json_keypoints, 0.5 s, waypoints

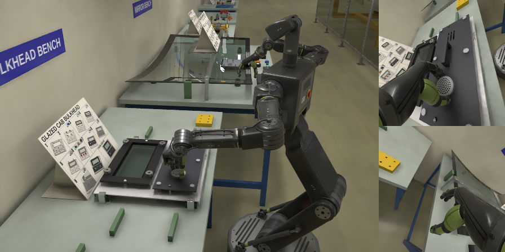R 377 -396 199, 0 0 -100, 98 18 0, 81, tips 15 -1 125, 24 94 126, 7 95 125, -10 40 66, -21 40 59. L 252 559 82, 0 0 -100, -81 59 0, 52, tips 14 -11 124, 23 -78 125, 6 -78 125, -10 -43 56, -22 -41 51. Base. Camera -417 1529 846, 48 -76 -43, -85 -53 -1
{"right": {"points": [376.9, -396.3, 318.6, 327.9, -405.3, 198.4, 427.0, -387.2, 198.8], "thumb": [15.2, -1.2, 124.6], "index": [23.7, 94.4, 126.0], "middle": [6.6, 94.6, 125.5], "ring": [-10.2, 39.9, 66.3], "little": [-21.1, 39.5, 59.2]}, "left": {"points": [252.1, 559.4, 201.5, 223.2, 580.6, 81.4, 281.6, 538.2, 81.6], "thumb": [14.3, -10.6, 124.3], "index": [23.5, -78.0, 125.3], "middle": [5.9, -77.5, 125.2], "ring": [-9.8, -43.2, 56.2], "little": [-21.6, -41.3, 50.7]}, "base": [0.0, 0.0, 0.000]}

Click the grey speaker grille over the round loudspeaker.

{"right": {"points": [377.1, -396.3, 318.6, 328.0, -405.3, 198.4, 427.0, -387.1, 198.8], "thumb": [15.4, -1.8, 124.6], "middle": [6.6, 94.4, 125.5], "ring": [-10.3, 39.9, 66.2], "little": [-20.9, 39.5, 59.2]}, "left": {"points": [252.4, 558.5, 201.3, 215.6, 585.6, 81.2, 289.9, 531.6, 81.4], "thumb": [14.5, -1.7, 123.9], "index": [23.7, -89.0, 125.0], "middle": [5.9, -90.5, 125.1], "ring": [-9.8, -42.7, 59.2], "little": [-21.6, -39.8, 53.7]}}
